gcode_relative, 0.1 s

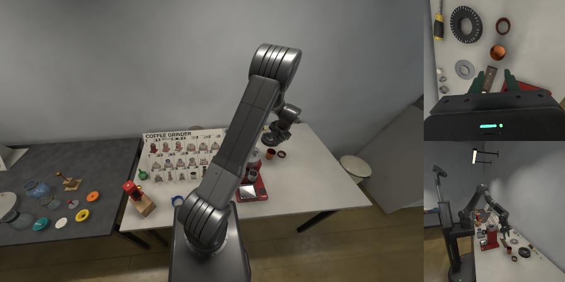R 483 -414 180, 18 -2 -98, -93 -34 -16, 45. Base. Camera -89 -9 817, 69 -6 -73, -8 -100 0

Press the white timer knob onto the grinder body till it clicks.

G91 G1 X13.9 Y5.7 Z-0.8 A-1.3 B0.4 C3.4 S44.5
